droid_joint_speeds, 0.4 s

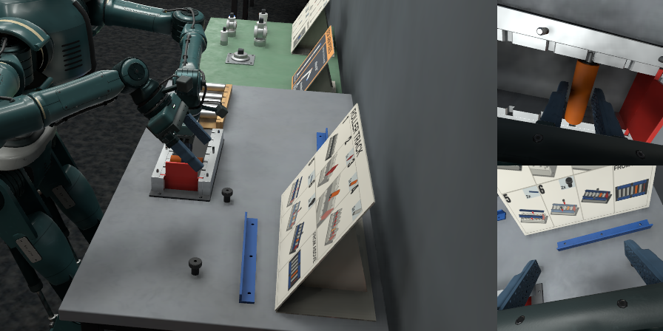R joints 89 82 -81 128 -118 68 -128, 475 -328 218, 68 0 -73, 0 -100 1, 110. L joints 84 4 -97 88 84 -82 85, 404 -62 48, 0 0 -100, 0 -100 0, 32. Torso joints 408. Base. Camera 634 -1520 858, -4 87 -49, 100 8 5

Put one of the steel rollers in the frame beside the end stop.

[0.00, 0.00, 0.00, 0.00, 0.00, 0.00, 0.00, 0.00, 0.13, 0.06, 0.13, 0.10, 0.12, -0.14, 0.02, 0.71, 0.000, 0.000, 0.000, 0.000]
